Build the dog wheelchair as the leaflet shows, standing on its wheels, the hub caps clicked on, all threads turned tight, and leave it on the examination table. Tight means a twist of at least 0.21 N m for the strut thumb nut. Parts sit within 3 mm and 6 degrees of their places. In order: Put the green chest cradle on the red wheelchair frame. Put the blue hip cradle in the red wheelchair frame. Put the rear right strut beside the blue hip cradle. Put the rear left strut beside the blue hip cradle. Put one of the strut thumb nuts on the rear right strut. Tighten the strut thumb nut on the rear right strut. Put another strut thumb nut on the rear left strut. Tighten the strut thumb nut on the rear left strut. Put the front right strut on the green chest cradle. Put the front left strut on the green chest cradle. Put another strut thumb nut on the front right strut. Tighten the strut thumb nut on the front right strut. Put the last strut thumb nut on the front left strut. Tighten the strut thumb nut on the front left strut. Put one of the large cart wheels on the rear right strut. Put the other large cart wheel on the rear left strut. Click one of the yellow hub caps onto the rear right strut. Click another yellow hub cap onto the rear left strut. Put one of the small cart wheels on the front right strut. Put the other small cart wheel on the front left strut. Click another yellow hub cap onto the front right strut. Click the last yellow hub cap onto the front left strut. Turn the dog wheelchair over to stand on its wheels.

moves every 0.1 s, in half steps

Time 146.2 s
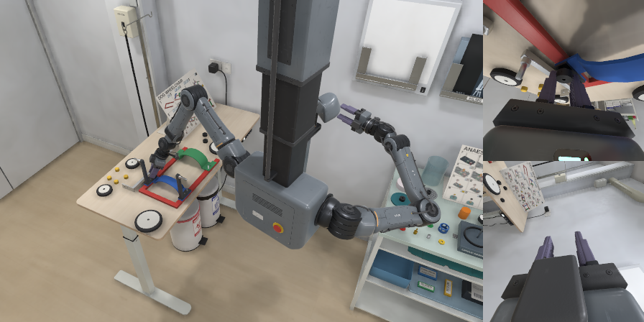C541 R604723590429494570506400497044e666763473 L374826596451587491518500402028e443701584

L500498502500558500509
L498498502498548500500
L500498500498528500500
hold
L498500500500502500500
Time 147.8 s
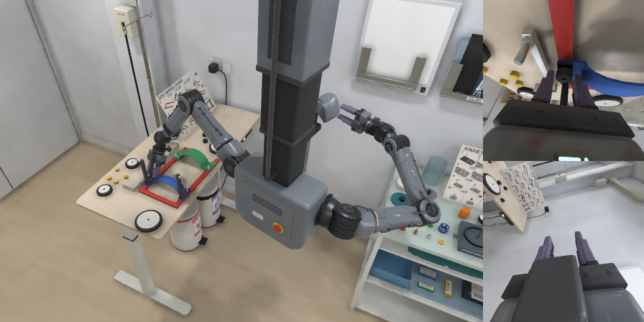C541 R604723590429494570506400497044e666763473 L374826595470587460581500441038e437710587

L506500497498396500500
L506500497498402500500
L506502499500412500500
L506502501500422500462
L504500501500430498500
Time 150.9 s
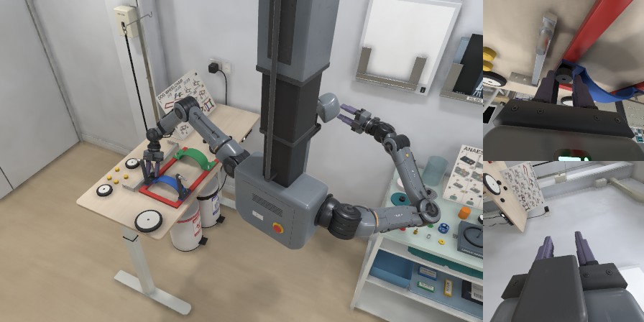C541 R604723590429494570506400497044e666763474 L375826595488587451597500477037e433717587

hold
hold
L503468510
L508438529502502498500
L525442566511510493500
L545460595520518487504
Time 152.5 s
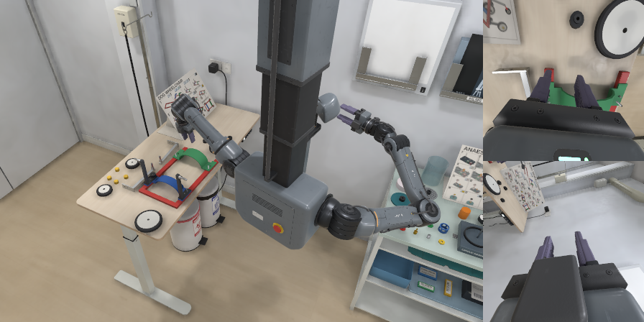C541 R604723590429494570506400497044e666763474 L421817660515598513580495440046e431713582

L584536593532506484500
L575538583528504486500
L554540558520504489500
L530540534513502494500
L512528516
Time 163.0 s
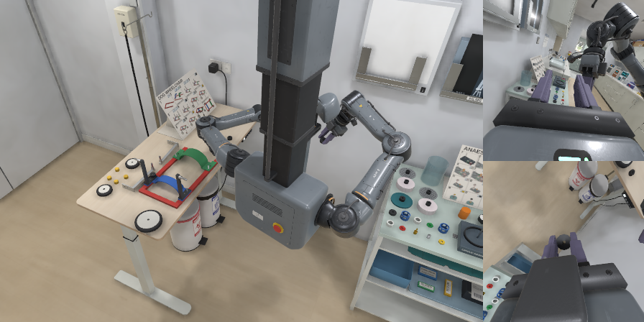C541 R593766589458590510458470586027e636709507 L585746619592487462460484410044e450758607

R550530491490500486500e482478501
R525518495e490488501
R506506499498500498500
hold
hold
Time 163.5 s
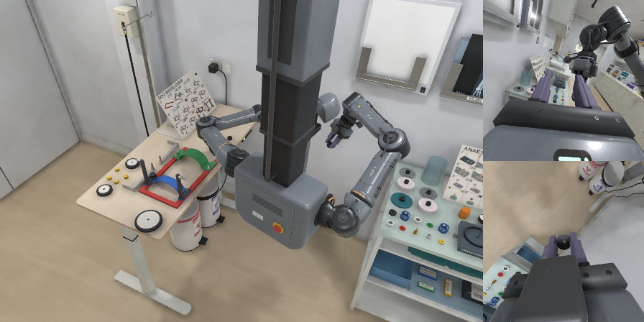C541 R599771588463593505456478587027e633706507 L585746619592487462460484410044e450758607

hold
hold
B500500502
B500501506
B501501512
B501501519
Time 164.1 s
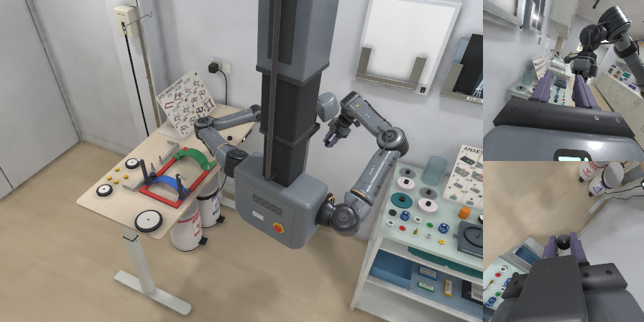C541 R596771590463593504454477586027e633706509 L581746621593487464463484409044e448758606

R500500500 B502502526
B502503532
B502503538
B503504544
B503504550
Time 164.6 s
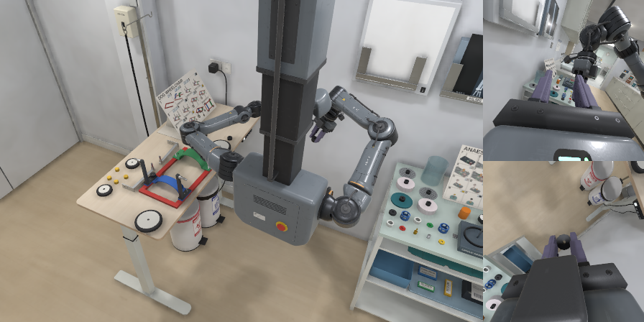C541 R580771600463593499442478578027e628706524 L561746629597487478476484404044e432758596

B502504555
B500505559
B500506564
B500506568
B501506571
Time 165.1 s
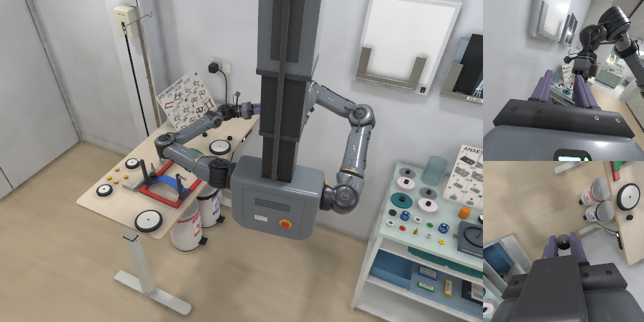C541 R549771611464593490425478562027e614706548 L523746634599487502500484401044e407758572

B501507574
B501507577
B502507579
B503508581
B503508582
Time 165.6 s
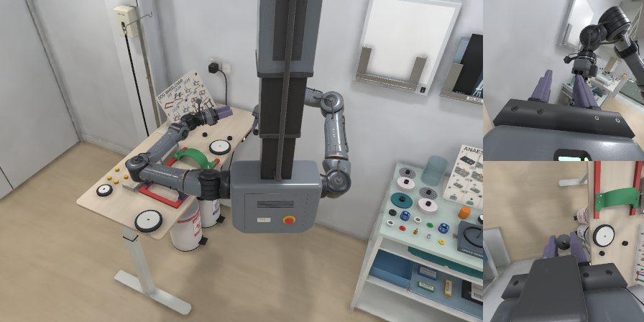C541 R507771614469593480410478536027e589706573 L476746628594487532530484406044e384758534

B504507583
B504507583
L502500500 B505507582
B505507581
B504507579
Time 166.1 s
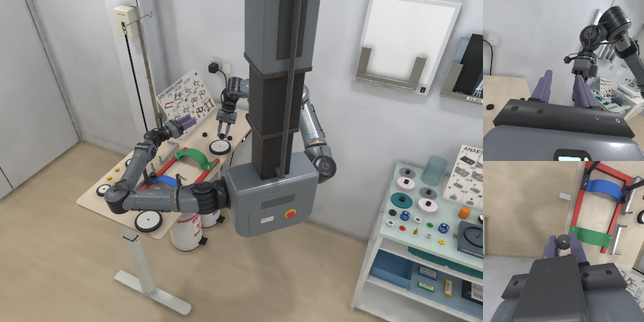C541 R465771605477593471403478506027e555706592 L431746608579487560558484420044e373758490

B504507577
B504506575
B504506572
B504506568
B504505564
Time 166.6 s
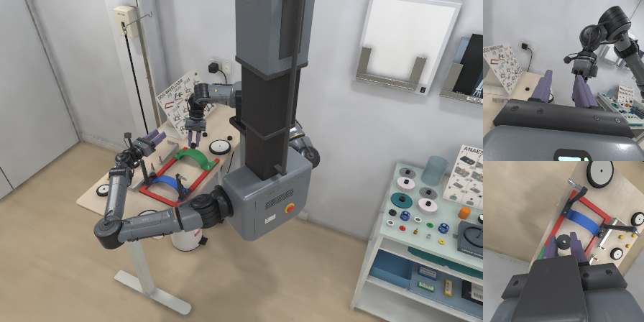C541 R432771586486593466405478479027e522706599 L398746580559487579578484439044e376758450

B504505560
B503505556
B503504550
B503503544
B502503539
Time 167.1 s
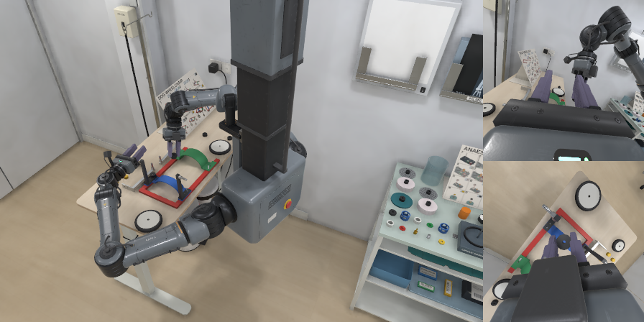C541 R413771568493593464411478461027e497706598 L381746555543487590588484456044e385758422

B502503533
B502502527
B501502520
B500501514
B500501507
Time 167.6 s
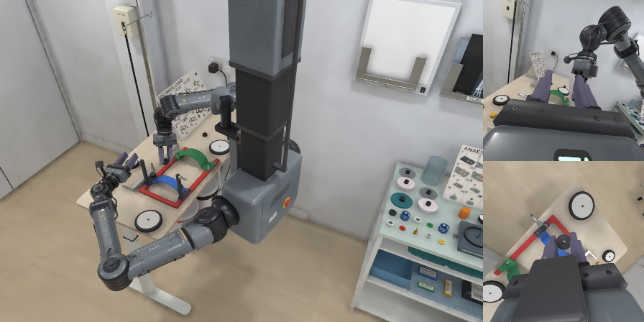C541 R406771559496593463414478453026e486706596 L375746544535487593592484463044e391758410

hold
hold
hold
hold
hold
hold
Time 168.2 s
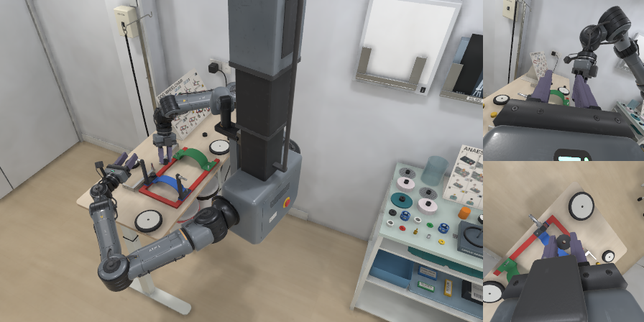C541 R406771559496593463414477453026e486706596 L375746544535487593592484463044e391758409

R510498489491504489500
R523492481483508477500e493502493
R542482504486508472500e504480484
R556478536494504471500e509468477
R556510562504490482500e508476485
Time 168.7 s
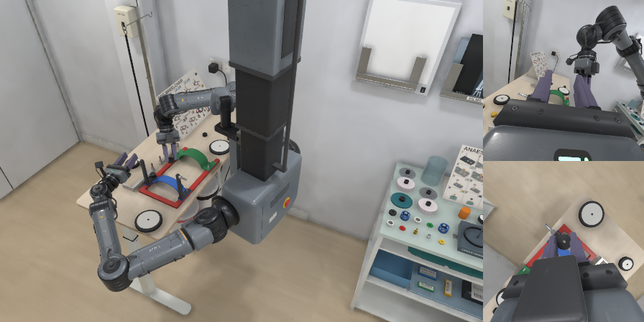C541 R414768560511588454409490460026e486703593 L375746544535487593592484463044e391758409

R548554573513476494500
R537592556511470495500
R524612530507470495500
R515620508503474492500
R509620493499476492500
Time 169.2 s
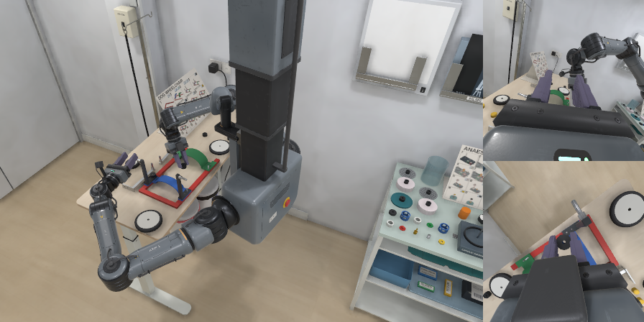C541 R423792572527590465422499438026e481708593 L375746544535487593592484463044e391758409

R506616485495480493500
R504604482493484495500
R504584488494490497500
R501560494498496498500
R500532498
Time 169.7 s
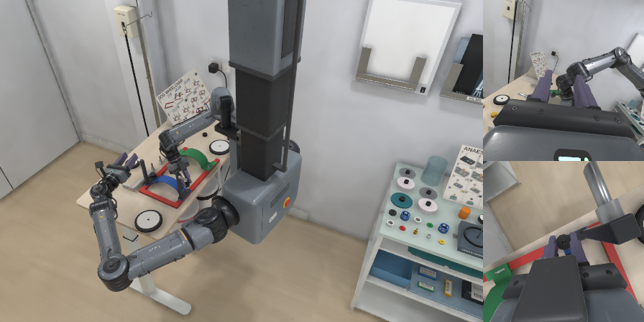C541 R425818568536586465431500428026e472724591 L375746544535487593592484463044e391758409

hold
hold
hold
hold
R497502504
R497506506502500502500
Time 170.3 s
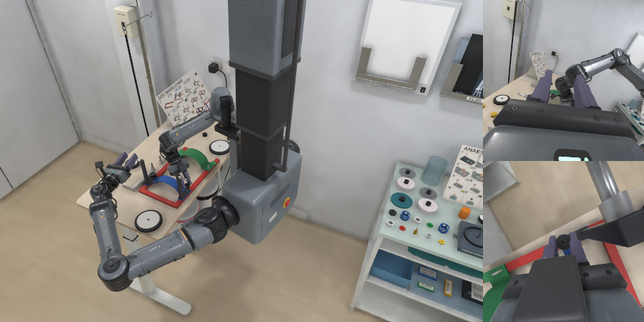C541 R424819569536587465430500428026e472725591 L375746544535487593592484463044e391758409

R498508502
R500510500
R500512500
R500512500
hold
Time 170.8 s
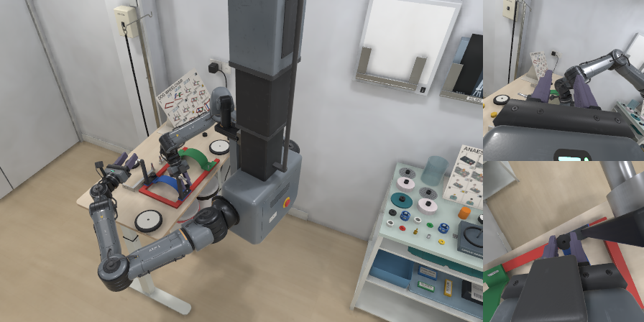C541 R424822569535587466430500428026e471726592 L375746544535487593592484463044e391758409

R500502500
hold
hold
R500510500
R500518500
R500512500
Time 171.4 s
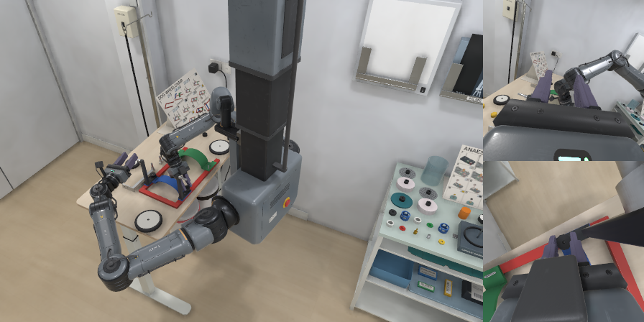C541 R424824569535587466430500428027e471728592 L375746544535487593592484463044e391758409

R500504500
hold
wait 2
R500504500500502500500
R500504500500518500500
R498502498500536500500
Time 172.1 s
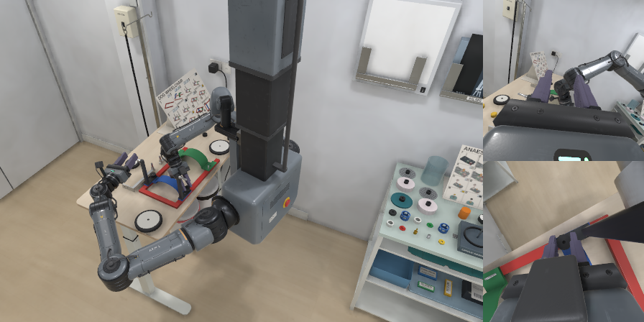C541 R424824569534587464427500432026e472729594 L375746544535487593592484463044e391758409

R498502498500546500500
R498502498500550500500
R498502498500554500500
R498502498500560500500
R498502498500566500500e573534571
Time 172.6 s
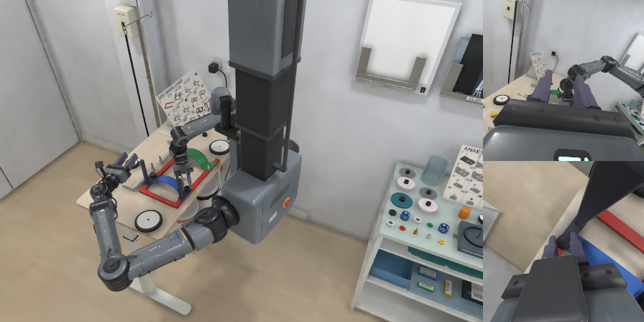C541 R424824569512587452403500475026e487737612 L375746544535487593592484463044e391758409

R498502498500570500500
R496502497500576500500
R496502499500580500500
R496502499500580500500e563530537
R496502499500578500500
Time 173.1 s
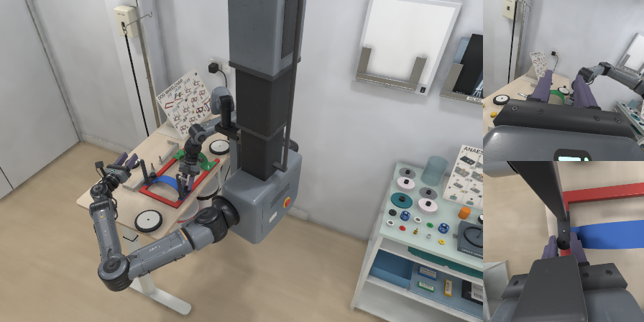C541 R423825569477587456411500546026e506747626 L375746544535487593592484463044e391758409

R496502499500576500500
R498502500500574500500
R498502500500568500500e506508503
R498502500500562500500
R498502500500556500500
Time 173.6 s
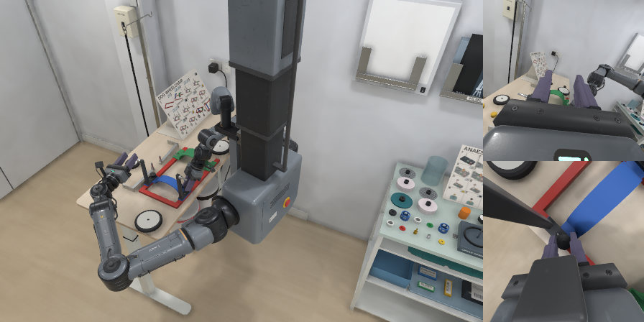C541 R422825569455587481461500592026e511750628 L375746544535487593592484463044e391758409

R498502500500550500510
R498502500500546500500e467492487
R498502500500540500500
R498502500500522500500
R500500500
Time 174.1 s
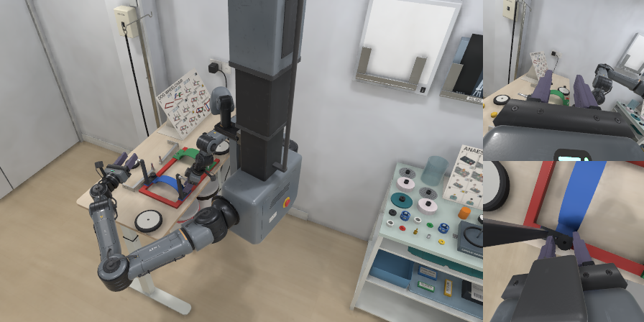C541 R422825569451587499498500600036e504750625 L375746544535487593592484463044e391758409

hold
hold
hold
hold
hold
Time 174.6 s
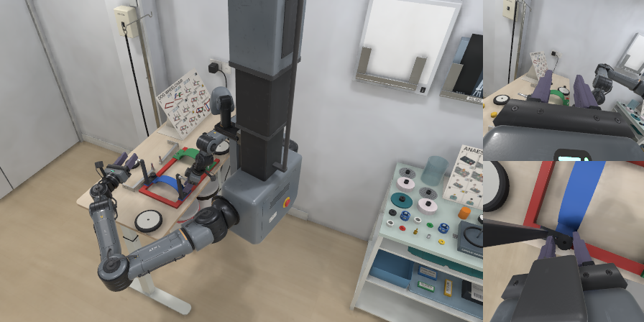C541 R422825569451587499498500600036e504749625 L375746544535487593592484463044e391758409

R498500500500478502500
R496500497500454502500
R498500498500440500500
R501500496500434500500e527498512
R503500496500426500500
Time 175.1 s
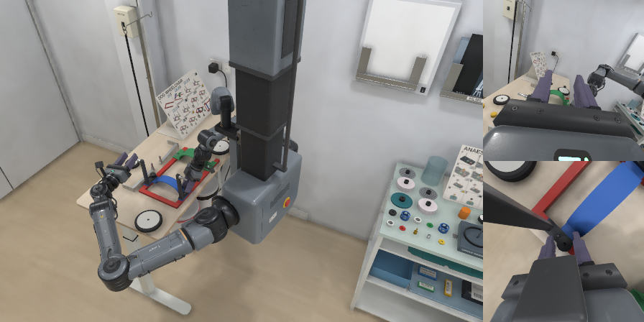C541 R422825569457587476451500587036e511750628 L375746544535487593592484463044e391758409

R503500496500416500500
R503500496500408500500e473480490
R505500497500404500500
R506498497498400500500
R506498497498402500500e414452448
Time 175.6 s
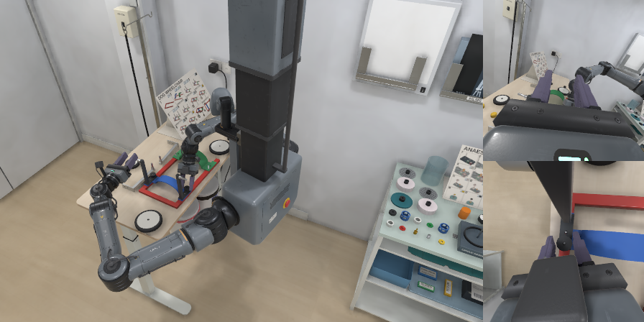C541 R423825568493587450401500515036e501745623 L375746544535487593592484463044e391759409

R504500499500406500500
R504500501500412500488
R506500501500422500500
R504500501500432500500
R504502501500438500500
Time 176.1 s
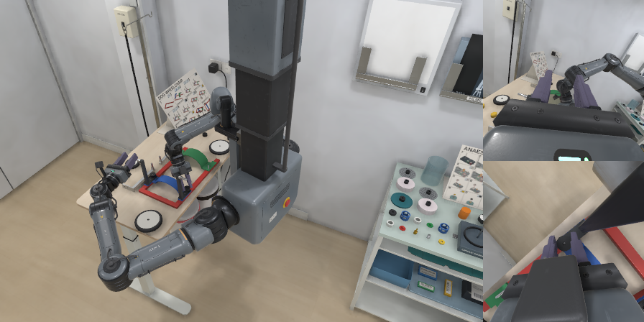C541 R424825568529586459418500443029e477732602 L375746544535487593592484463044e391758409

R502502500500450500493
R500502500502490500500
R498502498502532502500
R498502500500554502500
R498502498500562500500e563530582
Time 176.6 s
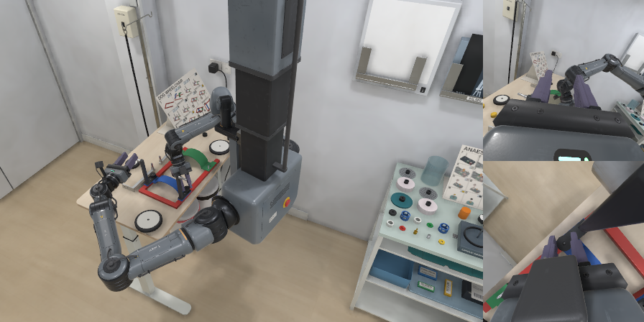C541 R424825568522587456411500455028e478733603 L375746544535487593592484463044e391758409

R498502500500572500500
R496502499498580500500
R496502499498586500500
R496502501500592500500
R496502501500594500500e580540546
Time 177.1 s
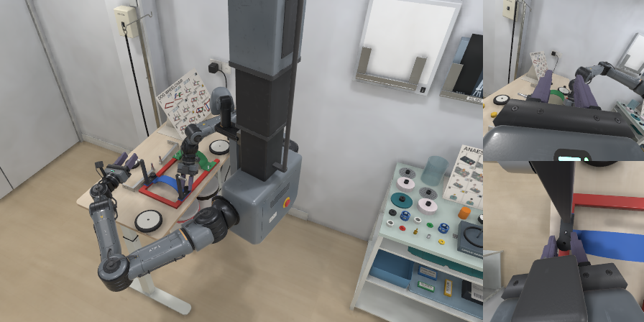C541 R423825568484587453405500533028e501745623 L375746544535487593592484463044e391758409

R495502503498594500500
R495502503498590500500
R497502504500584500500e525516510 Le500500498
R497502504500574500500
R499502504498566500510
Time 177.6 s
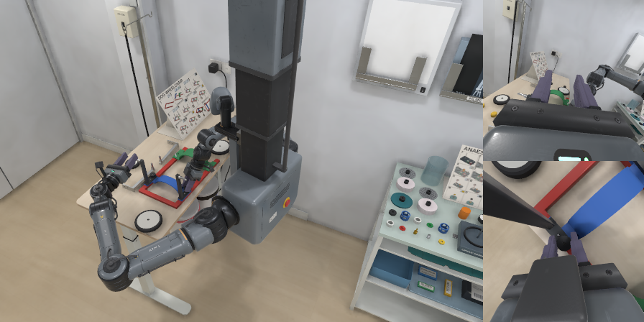C541 R422825569455587479456500590028e511751628 L375746544535487593592484463044e391758409

R499502504498560500508
R499500504500550500500
R500500502500530500500e481494493
hold
hold
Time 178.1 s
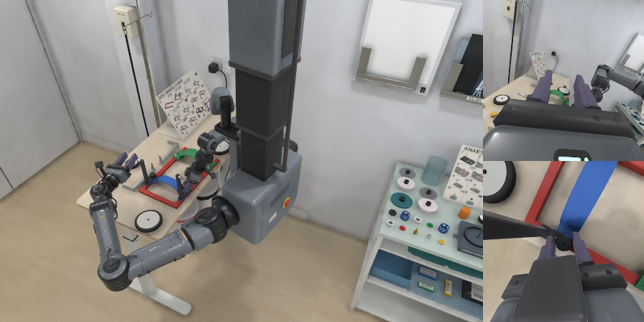C541 R421825570450587493486500599036e507751626 L375746544535487593592484463044e391758409

hold
hold
hold
R500500498500474500500
R501500496500448500500
R502500498500434500500
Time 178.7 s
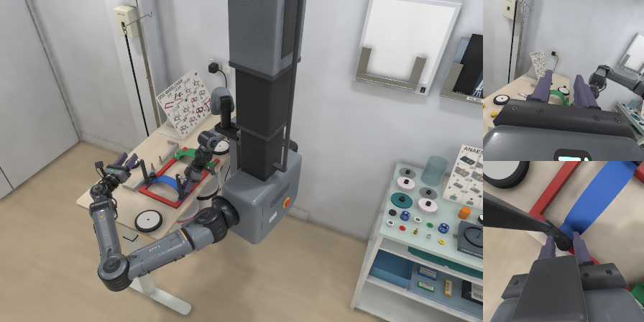C541 R422825569454587481460500592036e510752627 L375746544535487593592484463044e391758409

R503500496500426500500e507490505
R503500494498414500500
R503500494500404500500
R505500497500396500500e439466473
R506500497500394500500
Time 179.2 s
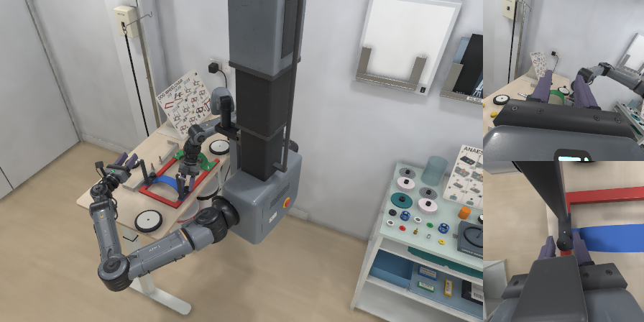C541 R423825568486587452404500527036e504747625 L375746544535487593592484463044e391758409

R506498499500396500500
R506498499500400500488e397440417
R506500501500410500500
R506500503500420500500
R504500501500430500500
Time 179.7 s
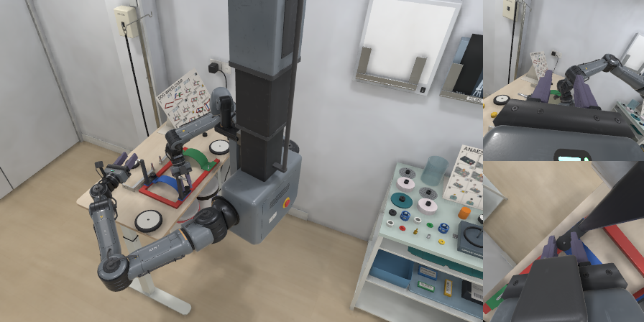C541 R424825568528587458417500445029e479733603 L375746544535487593592484463044e391758409

R504500501500444500492
R500500500500488500500
R498500498500530500500
R500500500500554500504
R498500500500564500500
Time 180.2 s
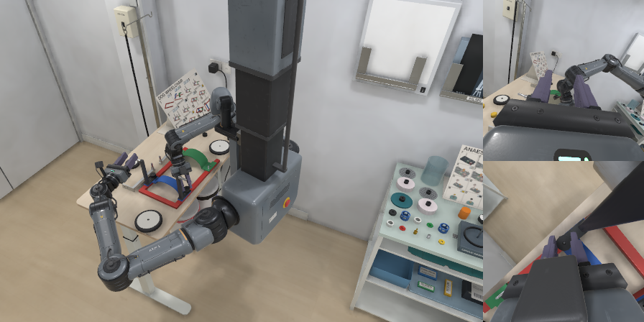C541 R424825568522587455411500455029e478733603 L375746544535487593592484463044e391758409

R498500500500572500500
R496502499500578498500e582544580
R496502499500586498500
R496502501500594500500
R495502503498596500500e584540548
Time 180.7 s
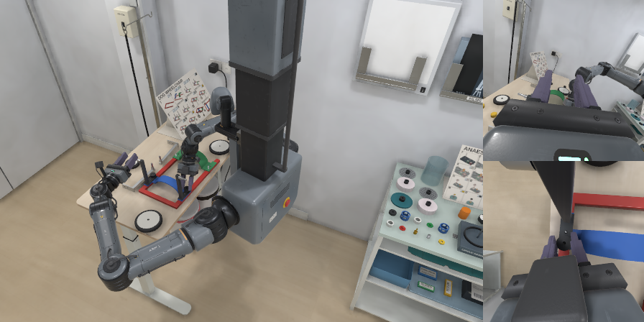C541 R423825568483587453406499533029e501746623 L375746544535487593592484463044e391758409

R495500503498594500500
R495500505500588500500
R495500505500584500500
R497500506498574500500
R497500506498566500510
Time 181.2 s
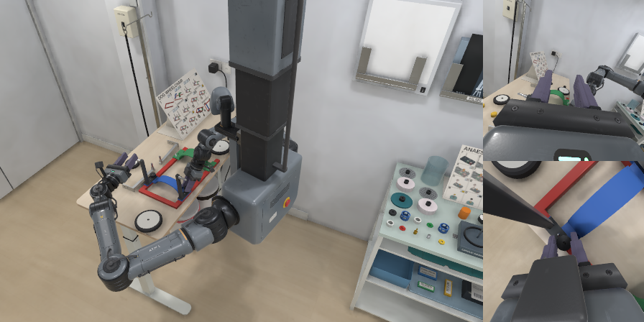C541 R422825569455587479457500590029e512753628 L375746543535487593592484463044e391758409

R497500504500558500508e480498495
R499500504500548500500
R500500502498528500500
R500500498498510500500
hold
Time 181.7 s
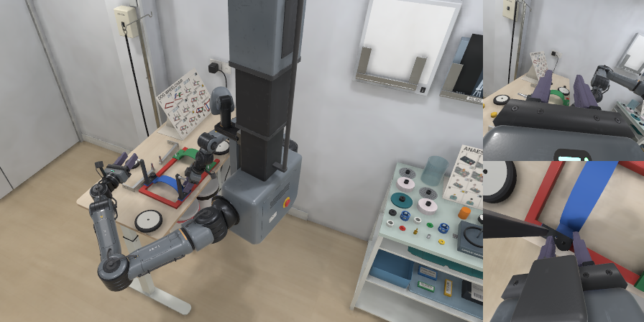C541 R422825569450586493486500599037e508753626 L375746544535487593592484463044e391758409

R500500500
hold
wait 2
R500500498500474500500
R501500496500448500500
R502500498500434500500e521494509 Le500498500
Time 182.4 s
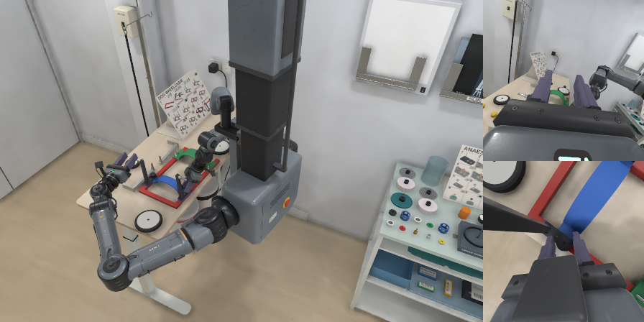C541 R422825569453587483466500594037e511753627 L375746544535487593592484463044e391758409

R503500496500426500500
R503500496500414500500
R503500496500404500500
R505500497500398500500e439464473
R506500497500394500500
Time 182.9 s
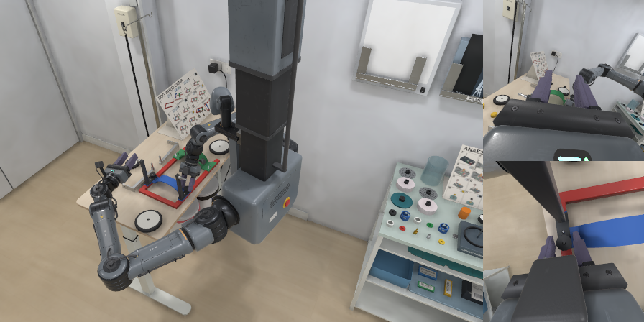C541 R423825568482587454407500537037e504748625 L375746544535487593592484463044e391757409

R506498499500394500500
R506500499500400500487
R506500499500410500500e404446410
R506500501500420500500
R504498503500430500500
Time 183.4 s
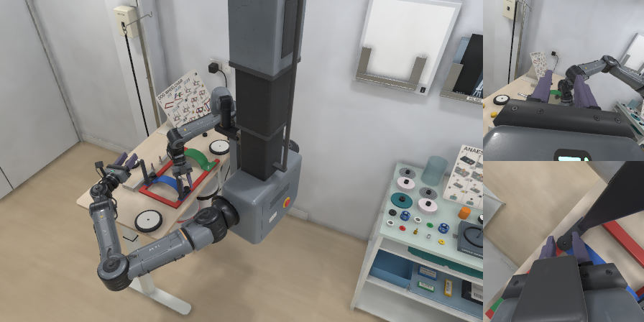C541 R424825568525587456413500450028e478734604 L375746544535487593592484463044e391757409

R504500503500444500500
R500500500502488500500
R498500498502530500494
R500500500500554500500
R498500500500562500500
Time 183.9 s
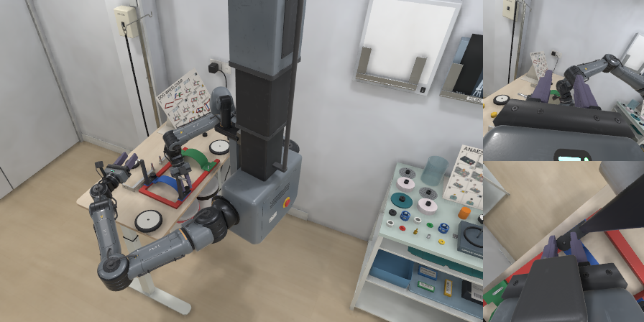C541 R424825568525587457414500450028e478734604 L375746544535487593592484463044e391757409

R498500500500570500500e575536581
R496500499498580500500
R496500499498588500500
R496500501500592500500
R496500501500594500500e580540548
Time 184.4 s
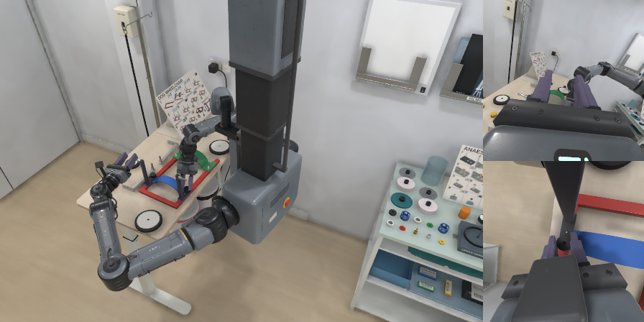C541 R423825568487587452403499524028e501747623 L375746544535487593592484463044e391757409

R495500503498594500500
R495500503498590500500
R495500503498584500500
R497500506498574500500e508504503
R497500504498566500510
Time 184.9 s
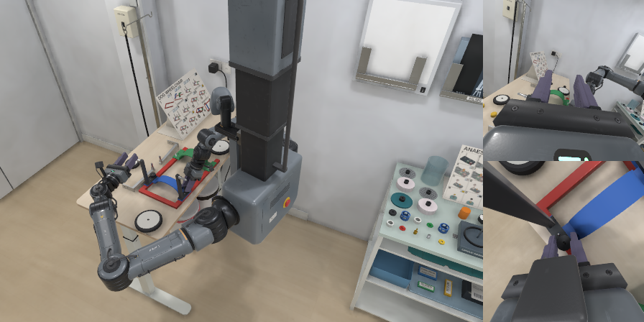C541 R422825569456586476452499588028e512753628 L375746544535487593592484463044e391757409

R497500504498558498509
R497500504498548500500
R500500502498528500500
R500500500
hold
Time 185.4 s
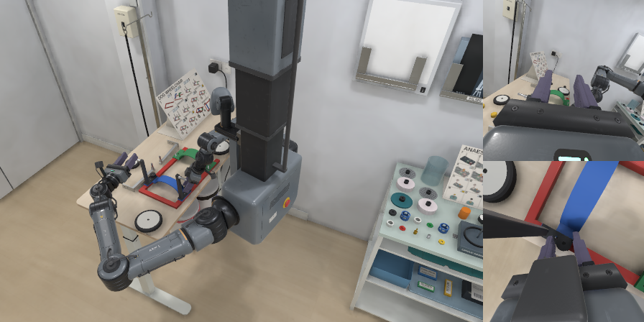C541 R421825569450587493485500599037e508753626 L375746544535487593592484463044e391758409

R500500500500500500500
hold
hold
R502500498500474500500
R503500496500448500500
R502500498500434500500
